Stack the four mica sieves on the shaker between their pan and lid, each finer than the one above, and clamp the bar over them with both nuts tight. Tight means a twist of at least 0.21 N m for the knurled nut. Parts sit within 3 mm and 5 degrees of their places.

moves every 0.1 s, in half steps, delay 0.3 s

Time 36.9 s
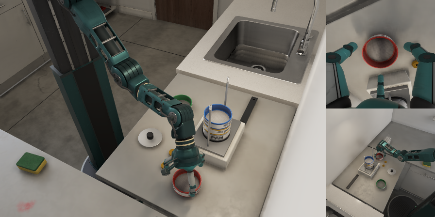C545 R505718382500600500480500598121t500431652i560534653m441534652e458654448

R500516500t500506501i493496501m507496501
R500508500t500500501i499500500m501500500
R500502500t500503500i494497500m506497500
Rt500499499i501501499m499501499
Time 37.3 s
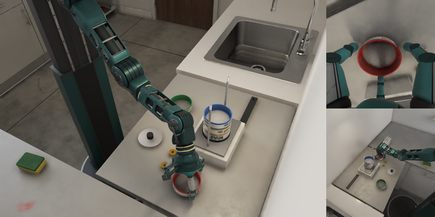C545 R505725383499600500480500598117t500434652i558534653m442533652e459652447

Rt500501500i497498500m504498500
Rt500506500i491495500m509495500
Rt500504500i496498500m505497500
Rt500504500i496498500m504498500
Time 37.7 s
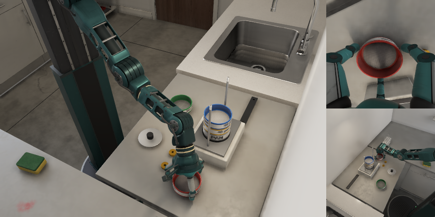C545 R505726382500600500480500598108t500437653i554531653m447531653e459651447

Rt500500499i498499500m503498500
Rt500505500i491495500m509495500
Rt500510500i486492499m514492499
Rt500511500i485491498m515491498
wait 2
